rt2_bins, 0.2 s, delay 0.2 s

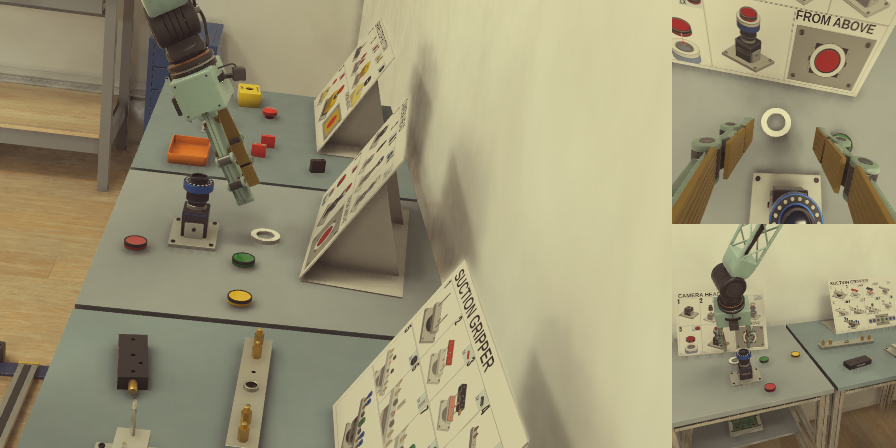R 697 -564 116, -5 -48 -87, -100 8 1, 82. Camera -1136 -577 856, 91 -9 -40, -3 -99 14

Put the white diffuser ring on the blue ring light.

0 130 119 112 128 128 127 136
